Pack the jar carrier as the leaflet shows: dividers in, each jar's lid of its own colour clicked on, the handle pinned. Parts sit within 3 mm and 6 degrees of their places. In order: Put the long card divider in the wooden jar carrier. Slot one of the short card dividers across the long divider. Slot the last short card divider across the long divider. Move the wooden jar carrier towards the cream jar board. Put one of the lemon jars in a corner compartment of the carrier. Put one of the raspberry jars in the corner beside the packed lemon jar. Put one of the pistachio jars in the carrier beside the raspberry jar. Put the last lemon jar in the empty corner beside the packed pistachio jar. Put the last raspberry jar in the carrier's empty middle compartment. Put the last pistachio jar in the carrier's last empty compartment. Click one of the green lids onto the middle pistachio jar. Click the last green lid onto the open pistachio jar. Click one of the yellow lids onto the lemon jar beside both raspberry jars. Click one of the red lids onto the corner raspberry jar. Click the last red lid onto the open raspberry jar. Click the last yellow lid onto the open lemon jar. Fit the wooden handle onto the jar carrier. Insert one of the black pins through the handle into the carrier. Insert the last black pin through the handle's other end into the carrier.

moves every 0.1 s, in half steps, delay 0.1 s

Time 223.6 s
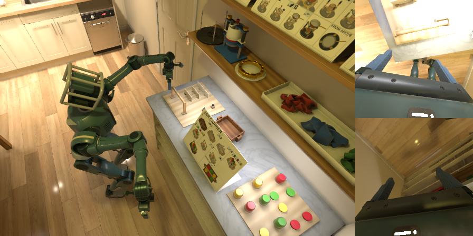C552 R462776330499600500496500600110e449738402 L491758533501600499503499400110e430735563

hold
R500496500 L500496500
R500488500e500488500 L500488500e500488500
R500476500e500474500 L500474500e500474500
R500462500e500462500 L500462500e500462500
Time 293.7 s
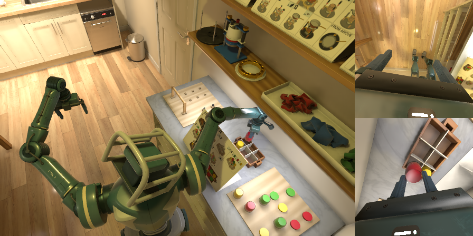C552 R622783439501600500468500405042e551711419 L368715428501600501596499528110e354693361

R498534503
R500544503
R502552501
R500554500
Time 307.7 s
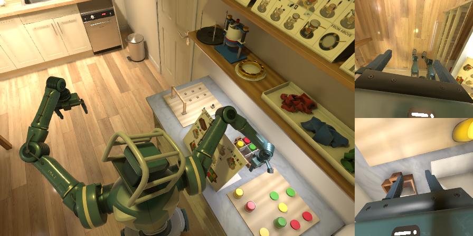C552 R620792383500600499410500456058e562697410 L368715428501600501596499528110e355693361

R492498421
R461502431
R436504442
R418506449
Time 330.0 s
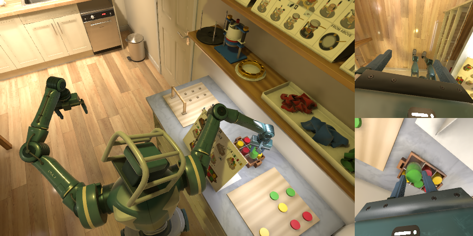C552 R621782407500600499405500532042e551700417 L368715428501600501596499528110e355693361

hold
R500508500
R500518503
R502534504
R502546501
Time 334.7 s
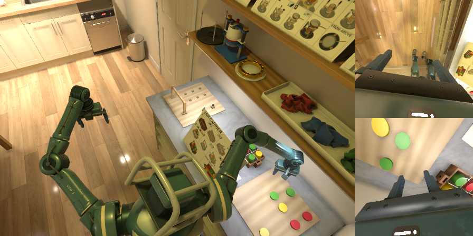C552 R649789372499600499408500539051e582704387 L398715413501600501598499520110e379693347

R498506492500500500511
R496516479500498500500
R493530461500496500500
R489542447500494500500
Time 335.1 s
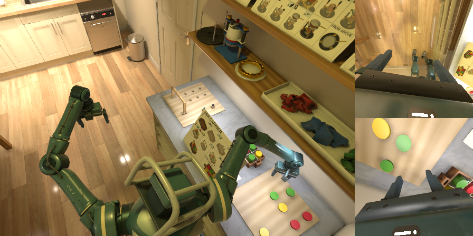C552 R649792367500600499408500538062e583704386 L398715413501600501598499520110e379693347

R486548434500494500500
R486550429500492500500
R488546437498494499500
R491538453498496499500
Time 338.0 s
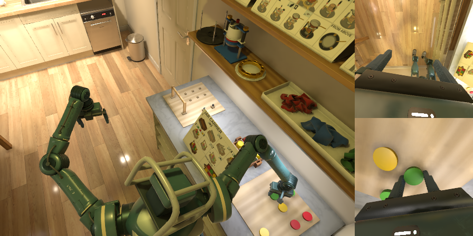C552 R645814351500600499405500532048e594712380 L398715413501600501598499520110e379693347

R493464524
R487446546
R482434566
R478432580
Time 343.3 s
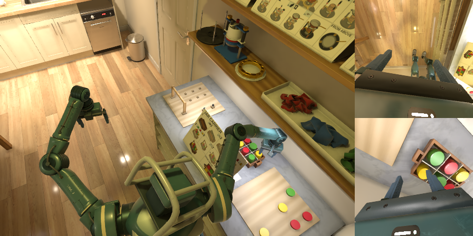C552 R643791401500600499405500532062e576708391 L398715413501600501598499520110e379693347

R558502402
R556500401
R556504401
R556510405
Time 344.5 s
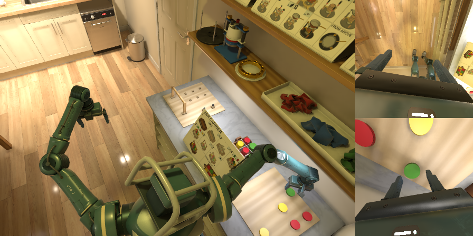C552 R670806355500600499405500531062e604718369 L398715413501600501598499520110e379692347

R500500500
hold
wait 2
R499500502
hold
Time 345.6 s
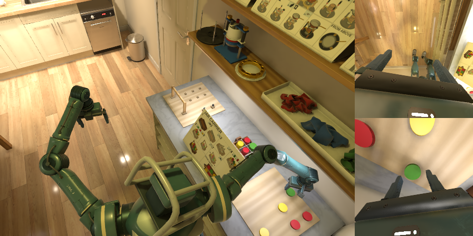C552 R671808355500600499405500532062e605719369 L398715413501600501598499520110e379692347

R504532500
R503530499
R503520499
R502510501
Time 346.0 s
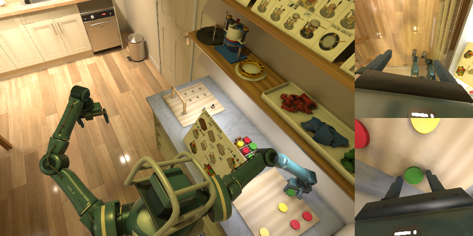C552 R671813355500600499405500532062e606722366 L398715413501600501598499520110e379692347

hold
hold
hold
R500500500500500500460
R500500500500500500460
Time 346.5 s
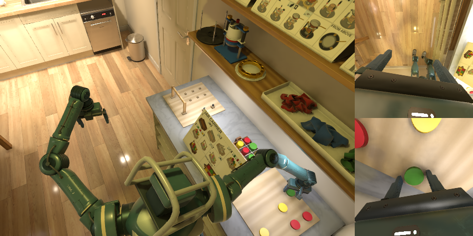C552 R671814355500600499405500532061e607722366 L398715413501600501598499520110e379692347

R500500500500500500460
R500500500500500500460
R500500500500500500490
R500500500500500500490
R497496501500500500490
R494486506
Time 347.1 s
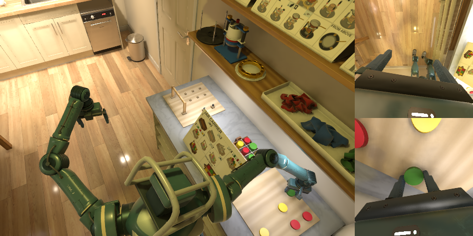C552 R671814355500600499405500532048e607722366 L398715413501600501598499520110e379692347

R485470517
R472452532
R456440546
R446438556e442446554
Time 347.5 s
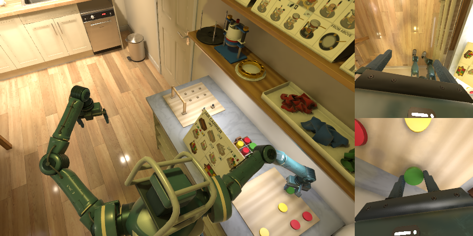C552 R667806360500600499405500532048e600716374 L398715413501600501598499520110e379692347

R439448564
R433464570
R428480574
R425490576
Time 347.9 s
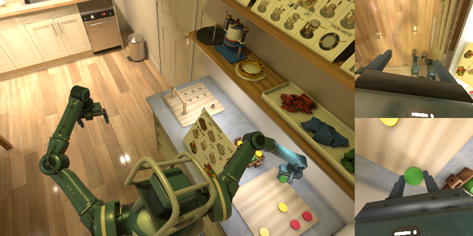C552 R654797374500600499405500532048e585707385 L398715413501600501598499520110e379693347

R421494579
R421496579
R422496577
R423492575
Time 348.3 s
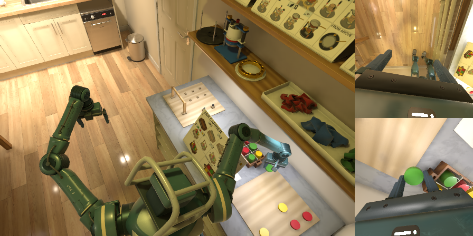C552 R640795388500600499405500532048e573705391 L398715413501600501598499520110e379693347

R429494569
R439498564
R456504546
R474508529
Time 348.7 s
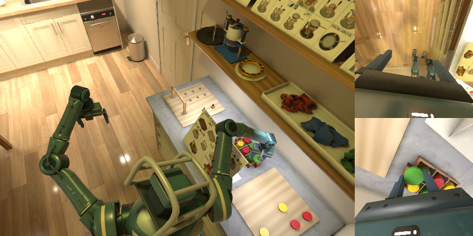C552 R624794404500600499405500532048e557704396 L398715413501600501598499520110e379693347

R487508513
hold
hold
hold
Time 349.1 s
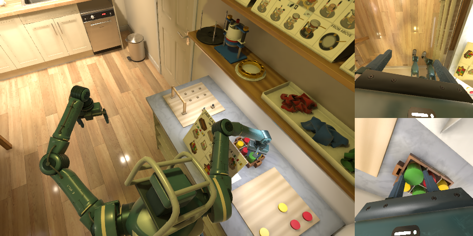C552 R621795407500600499405500532048e556705396 L398715413501600501598499520110e379693347

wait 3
R503498499
hold
R500500500
hold
hold
R501504503500498500500
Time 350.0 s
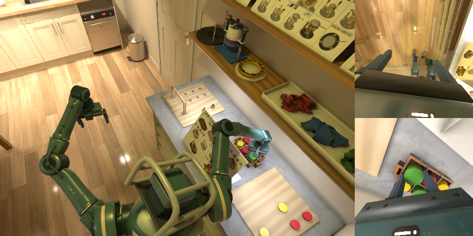C552 R621795407500600499405500532048e556705396 L398715413501600501598499520110e379693347

R501508503
R501510503
R501510503
R501512503
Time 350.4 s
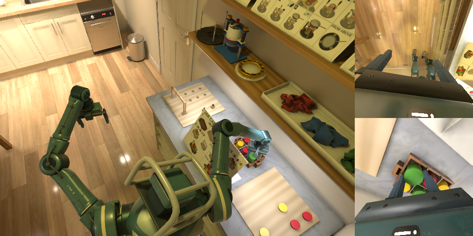C552 R621797407500600499405500532048e557706396 L398715413501600501598499520110e379693347

R501512503
R502512501
R500512500
R500508500
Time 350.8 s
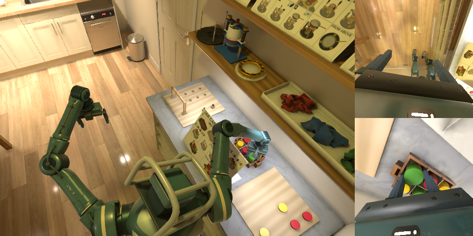C552 R622799408500600499405500532048e557708396 L398715413501600501598499520110e379693347

R500504500
R498502499
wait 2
R498500499500500500514
R498500499500500500508
hold
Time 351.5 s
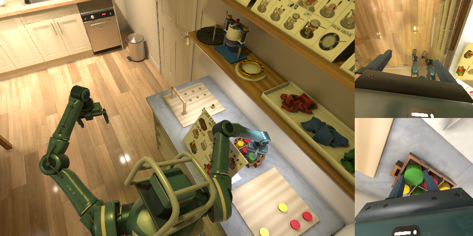C552 R621800408500600499405500532048e557708397 L398715413501600501598499520110e379693347

hold
R500502500
hold
hold
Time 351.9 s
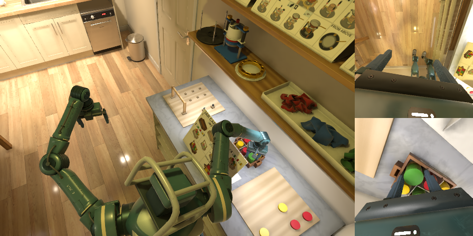C552 R621800408500600499405500531056e557708397 L398715413501600501598499520110e379693347

hold
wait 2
R501490498e504488498
R501480494500500500506
R508472479
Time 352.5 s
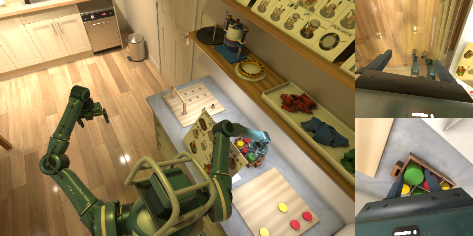C552 R622798407500600499405500532061e557706396 L398715413501600501598499520110e379693347

R517472459
R529480436
R537490415
R541496403
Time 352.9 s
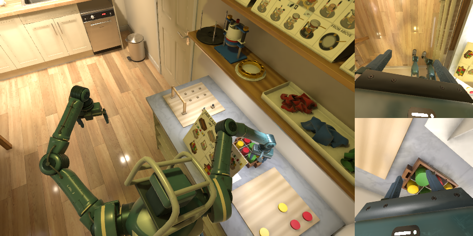C552 R627794395500600499405500531062e562701394 L398715413501600501598499520110e379693347

R542498397
R541500399
R543500400e563490472
R543500400
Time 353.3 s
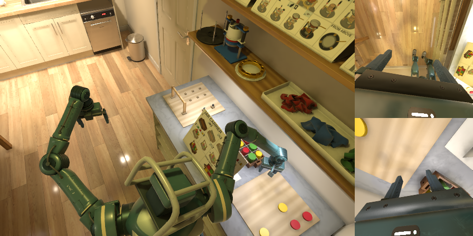C552 R636793373500600500405500531062e574699389 L398715413501600501598499520110e379693347

R541498399
R539500400
R538508401
R540522405
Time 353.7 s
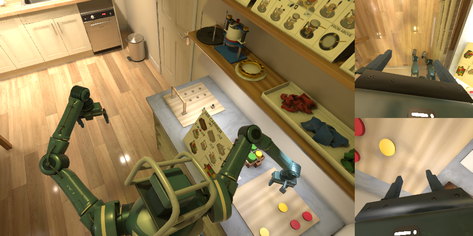C552 R644794352500600500405500531062e588699382 L398715413501600501598498520110e379693347

R538536413
R533546424
R526550441
R515540463
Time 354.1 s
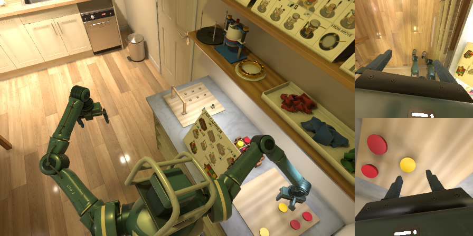C552 R651803336500600499405500531062e600706372 L398715413501600501598499520110e379693347

R507526481
R503512495
hold
hold
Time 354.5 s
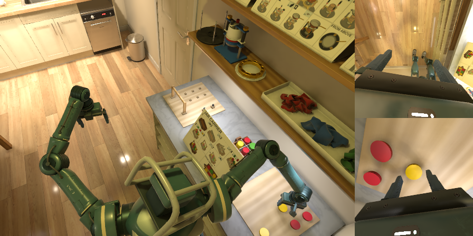C552 R652806333500600499405500531062e603708370 L398715413501600501598499520110e379693347

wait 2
R500508500
R502516501
R502526501
R503530499
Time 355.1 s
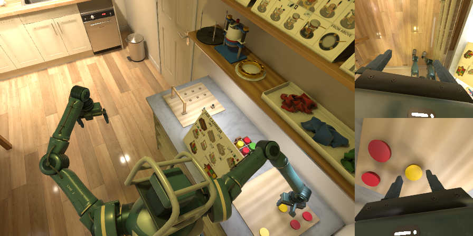C552 R653809334500600499405500531062e604709369 L398715413501600501598499520110e379693347

R501528498500502500500
R500520500
R500510500
hold
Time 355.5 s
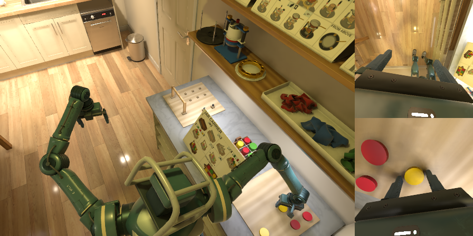C552 R653814334500600499405500532062e605710367 L398715413501600501598499520110e379693347

R500500500
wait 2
R500500500
R500500500500500500460
R500500500500500500460
R500500500500500500460
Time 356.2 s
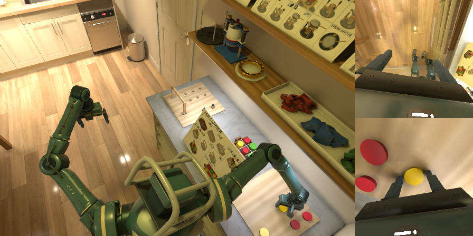C552 R653814334500600499405500532054e605710367 L398715413501600501598499520110e379693347

R500500500500500500460
R500500500500500500490
R500500500500500500490
R499494502500498500490
R497484505500496500500
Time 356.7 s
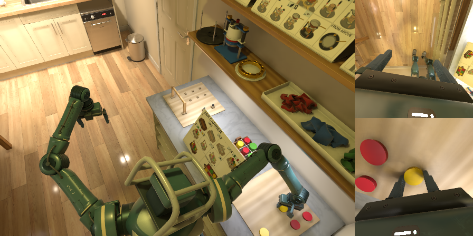C552 R653814334500600499405500532047e605710367 L398715413501600501598499520110e379693347

R489468519500490500500
R480452537499480502500
R476440553499470502500
R471436562500464500500
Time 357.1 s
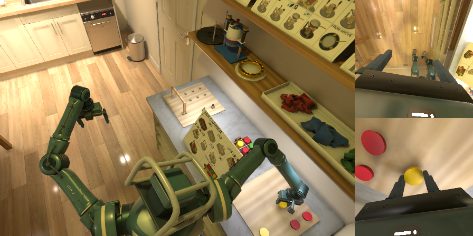C552 R649804341500600499402500519047e598705374 L398715413501600501598499520110e379693347

R469440568500460500500
R468448574500460500500
R465464582499460502500
R466480589500462500500
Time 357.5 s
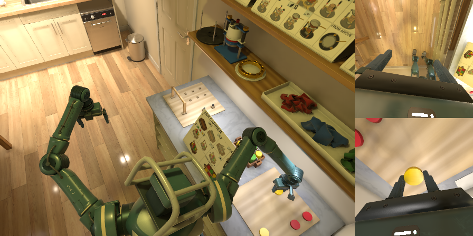C552 R643794354501600499400501494047e588698381 L398715413501600501598499520110e379693347

R464492592500460500500
R459496592502460501500
R457498593502460501500e448488521
R458500594500460500500e452492518
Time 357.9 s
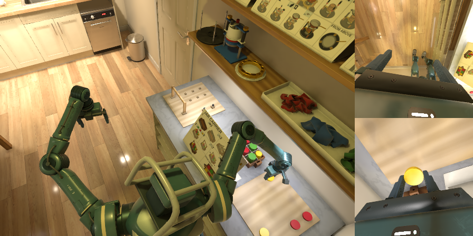C552 R634792376500600499408500461047e573694388 L398715413501600501598499520110e379693347

R460502595500462500500
R459502592500462500500
R459500589502460501500
R459500589502460501500
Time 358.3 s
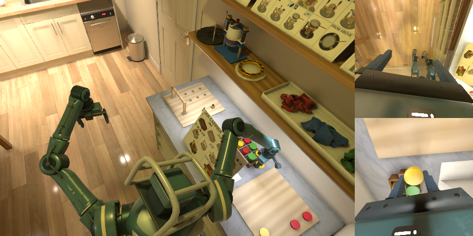C552 R626792395501600499422500437047e564695392 L398715413501600501598499520110e379693347

R459500592500460500500
R461498593500460500500
R460500595500460500500
R459502597502460501500
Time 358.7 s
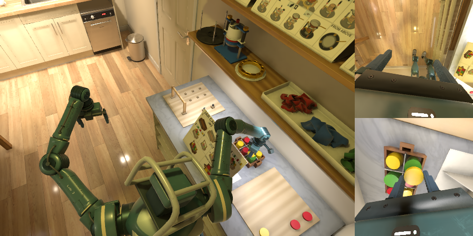C552 R618792412501600499441500419047e558697394 L398715413501600501598499520110e379693347

R461506589502464501500
R466512577500468500500
R474514556500476500500
R483514532500484500500
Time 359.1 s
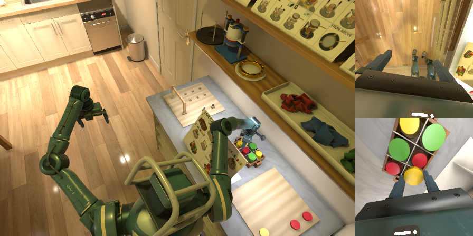C552 R610794431501600499465499406047e553704396 L398715413501600501598499520110e379693347

R492512514
hold
hold
hold
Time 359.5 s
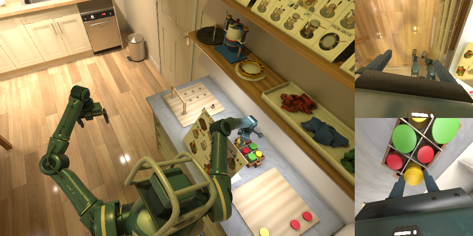C552 R609796433501600499468500405047e553706397 L398715413501600501598499520110e379693347

hold
R503504499501500498500
R503508499
R500510500
R498512499
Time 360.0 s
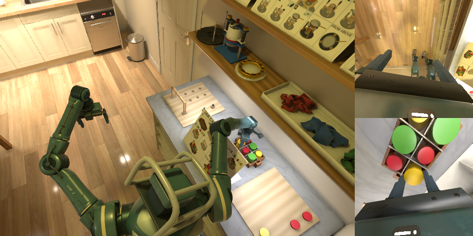C552 R609797433501600500468500405047e553706397 L398715413501600501598499520110e379693347

R498512499
R500512500e510500499
R500510500e510500499
R502508501e504504500
